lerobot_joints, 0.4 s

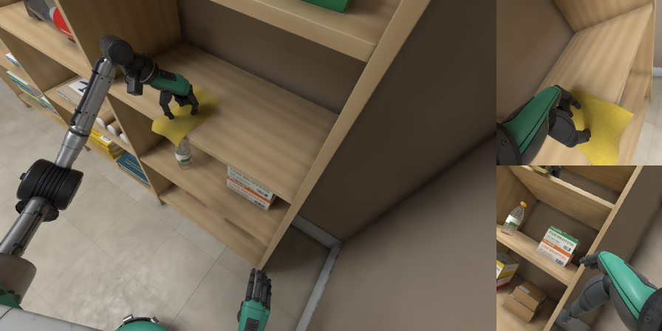R joints -10 20 -17 123 -59 -4 72, 478 -86 577, 64 33 -69, 69 16 71, 96, tips 15 -12 123, 21 106 124, 4 106 125, -13 107 122, -28 104 102. L joints 96 38 -22 68 65 -97 -25, 699 323 896, 1 -1 -100, -81 59 -1, 29, tips 15 -16 124, 15 -77 126, 6 -43 74, -10 -40 66, -21 -39 59. Torso joints 59. Camera 357 -83 1385, 51 26 -82, 55 -83 8
{"right_j1.pos": -10.3, "right_j2.pos": 20.1, "right_j3.pos": -17.1, "right_j4.pos": 123.2, "right_j5.pos": -58.5, "right_j6.pos": -4.2, "right_j7.pos": 72.3, "right_grip.pos": 100, "right_thumb_x.pos": 14.9, "right_thumb_y.pos": -12.1, "right_thumb_z.pos": 123.0, "right_index_x.pos": 21.1, "right_index_y.pos": 105.7, "right_index_z.pos": 124.2, "right_middle_x.pos": 4.0, "right_middle_y.pos": 106.4, "right_middle_z.pos": 125.3, "right_ring_x.pos": -12.5, "right_ring_y.pos": 106.8, "right_ring_z.pos": 121.6, "right_little_x.pos": -28.1, "right_little_y.pos": 104.4, "right_little_z.pos": 102.2, "left_j1.pos": 95.5, "left_j2.pos": 38.2, "left_j3.pos": -22.4, "left_j4.pos": 67.8, "left_j5.pos": 65.1, "left_j6.pos": -96.9, "left_j7.pos": -24.6, "left_grip.pos": 31, "left_thumb_x.pos": 14.7, "left_thumb_y.pos": -15.6, "left_thumb_z.pos": 124.2, "left_index_x.pos": 15.1, "left_index_y.pos": -76.6, "left_index_z.pos": 125.5, "left_middle_x.pos": 6.1, "left_middle_y.pos": -43.4, "left_middle_z.pos": 74.3, "left_ring_x.pos": -9.8, "left_ring_y.pos": -40.1, "left_ring_z.pos": 66.2, "left_little_x.pos": -20.9, "left_little_y.pos": -39.3, "left_little_z.pos": 59.1, "t1.pos": 58.9}

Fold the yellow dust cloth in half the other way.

{"right_j1.pos": -10.4, "right_j2.pos": 20.1, "right_j3.pos": -17.0, "right_j4.pos": 123.3, "right_j5.pos": -58.5, "right_j6.pos": -4.2, "right_j7.pos": 72.3, "right_grip.pos": 100, "right_thumb_x.pos": 14.9, "right_thumb_y.pos": -12.0, "right_thumb_z.pos": 123.1, "right_index_x.pos": 21.1, "right_index_y.pos": 105.6, "right_index_z.pos": 124.3, "right_middle_x.pos": 3.9, "right_middle_y.pos": 106.3, "right_middle_z.pos": 125.3, "right_ring_x.pos": -12.6, "right_ring_y.pos": 106.7, "right_ring_z.pos": 121.6, "right_little_x.pos": -28.2, "right_little_y.pos": 104.3, "right_little_z.pos": 102.2, "left_j1.pos": 95.7, "left_j2.pos": 38.7, "left_j3.pos": -21.8, "left_j4.pos": 69.8, "left_j5.pos": 64.9, "left_j6.pos": -97.3, "left_j7.pos": -22.9, "left_grip.pos": 31, "left_thumb_x.pos": 17.1, "left_thumb_y.pos": -14.8, "left_thumb_z.pos": 125.1, "left_index_x.pos": 15.1, "left_index_y.pos": -77.4, "left_index_z.pos": 125.6, "left_middle_x.pos": 6.1, "left_middle_y.pos": -43.4, "left_middle_z.pos": 74.2, "left_ring_x.pos": -10.0, "left_ring_y.pos": -40.2, "left_ring_z.pos": 65.3, "left_little_x.pos": -21.3, "left_little_y.pos": -39.4, "left_little_z.pos": 58.7, "t1.pos": 58.7}
